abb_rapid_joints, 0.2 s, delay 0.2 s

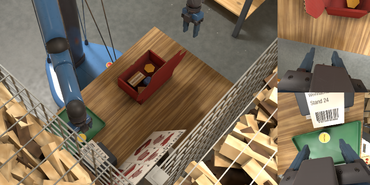R joints 29 24 73 0 -97 -26, 518 -458 871, 0 0 -100, -6 -100 0, 86. L joints 9 17 100 13 -106 -97, 559 242 970, 20 -18 -96, -98 3 -21, 50. Torso joints 747. Base. Camera 1129 -846 2503, -30 38 -87, 74 67 4
T_ROB_R: MoveAbsJ [29.0,24.0,72.8,0.0,-96.8,-25.7], vmax, fine, tool0;
T_ROB_R: g_MoveTo 86.0;
T_ROB_L: MoveAbsJ [8.8,16.7,100.3,12.6,-106.4,-96.6], vmax, fine, tool0;
T_ROB_L: g_MoveTo 49.8;
Set_torso [746.6];
Set_base [0.0,0.0,0.0];

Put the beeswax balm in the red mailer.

T_ROB_R: MoveAbsJ [29.4,23.7,67.5,0.0,-91.3,-26.1], vmax, fine, tool0;
T_ROB_R: g_MoveTo 71.0;
T_ROB_L: MoveAbsJ [8.8,16.7,100.3,12.7,-106.4,-96.6], vmax, fine, tool0;
Set_base [0.1,0.0,0.0];
